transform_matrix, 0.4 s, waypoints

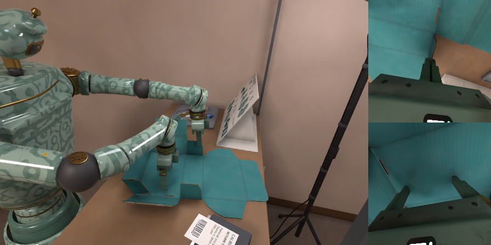R 565 30 15, 0 0 -100, -2 100 0, 108. L 677 190 72, 9 -1 -100, -1 100 -1, 2. Base. Camera 694 -551 565, -10 88 -47, 99 12 0
right matrix: -1.000 -0.021 0.002 0.565 -0.021 1.000 0.000 0.030 -0.002 0.000 -1.000 0.015; gripper: 0.108
left matrix: -0.996 -0.014 0.092 0.677 -0.014 1.000 -0.005 0.190 -0.091 -0.007 -0.996 0.072; gripper: 0.002
base: 0.000 0.000 0.000

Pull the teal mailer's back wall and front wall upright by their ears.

right matrix: -1.000 -0.025 -0.002 0.565 -0.025 1.000 0.000 0.031 0.002 0.001 -1.000 -0.001
left matrix: -0.996 -0.016 0.086 0.650 -0.016 1.000 0.002 0.189 -0.086 0.001 -0.996 0.084; gripper: 0.004
